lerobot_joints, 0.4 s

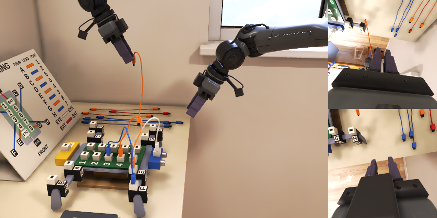R joints 30 16 -58 76 -56 -28 21, 407 44 113, 0 50 -86, 100 0 0, 32. L joints 40 57 -51 98 -72 1 28, 442 251 267, 0 -50 -87, 100 0 1, 13. Torso joints 662. Base. Camera -531 21 504, 92 11 -38, 12 -99 0
{"right_j1.pos": 29.6, "right_j2.pos": 16.0, "right_j3.pos": -57.9, "right_j4.pos": 75.6, "right_j5.pos": -55.9, "right_j6.pos": -28.4, "right_j7.pos": 20.9, "right_grip.pos": 34, "left_j1.pos": 39.9, "left_j2.pos": 57.2, "left_j3.pos": -50.9, "left_j4.pos": 97.9, "left_j5.pos": -72.4, "left_j6.pos": 0.8, "left_j7.pos": 27.6, "left_grip.pos": 14, "t1.pos": 661.7, "forward.pos": 0.0, "left.pos": 0.0, "turn_left.pos": 0.0}

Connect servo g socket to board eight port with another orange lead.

{"right_j1.pos": 29.6, "right_j2.pos": 16.0, "right_j3.pos": -57.9, "right_j4.pos": 75.6, "right_j5.pos": -55.9, "right_j6.pos": -28.4, "right_j7.pos": 20.9, "right_grip.pos": 34, "left_j1.pos": 43.5, "left_j2.pos": 54.4, "left_j3.pos": -53.5, "left_j4.pos": 102.8, "left_j5.pos": -73.1, "left_j6.pos": -1.6, "left_j7.pos": 35.6, "left_grip.pos": 0, "t1.pos": 661.8, "forward.pos": 0.0, "left.pos": 0.0, "turn_left.pos": 0.0}
